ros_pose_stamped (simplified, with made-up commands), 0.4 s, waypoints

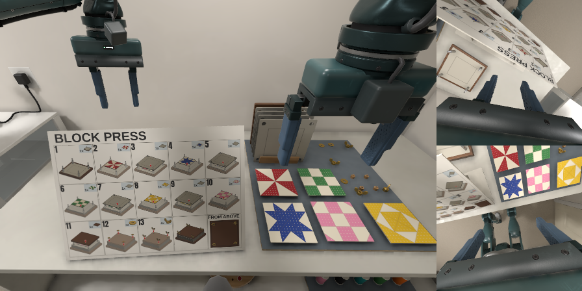R 318 -152 317, 0 0 -100, 0 -100 0, 110. L 505 212 311, -11 7 -99, -36 93 11, 50. Base. Head 0 38. Camera 116 0 491, 79 0 -61, 0 -100 0
right_pose: {position: {x: 0.3181, y: -0.1520, z: 0.3174}, orientation: {x: 1.000, y: 0.000, z: 0.000, w: 0.000}}
right_gripper: {position: 0.1100}
left_pose: {position: {x: 0.5050, y: 0.2121, z: 0.3113}, orientation: {x: 0.185, y: -0.980, z: -0.047, w: 0.049}}
left_gripper: {position: 0.0502}
base: {forward: 0.0000, left: 0.0000, turn_left: 0.000}
head: {pan: -0.001, tilt: 0.660}

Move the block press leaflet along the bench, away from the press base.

right_pose: {position: {x: 0.3180, y: -0.1520, z: 0.3173}, orientation: {x: 1.000, y: 0.000, z: 0.000, w: 0.000}}
left_pose: {position: {x: 0.4978, y: 0.1958, z: 0.3071}, orientation: {x: 0.403, y: -0.903, z: -0.103, w: 0.108}}
base: {forward: 0.0001, left: 0.0002, turn_left: 0.000}
head: {pan: -0.002, tilt: 0.661}
